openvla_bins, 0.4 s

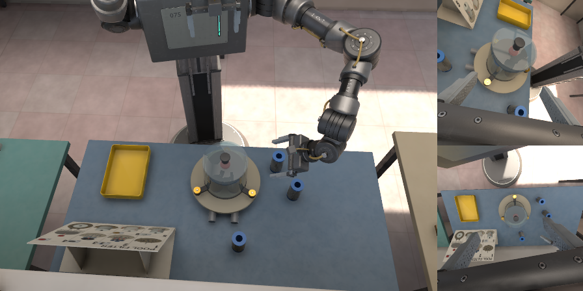R -12 -320 918, 2 50 86, 99 -13 5, 110. L 190 44 1119, -64 19 74, 11 -94 33, 110. Base. Camera 1319, -2 -50 -86

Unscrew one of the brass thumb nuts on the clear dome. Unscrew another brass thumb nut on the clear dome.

128 128 128 128 128 128 255 128 139 119 98 155 149 255 128 128 128
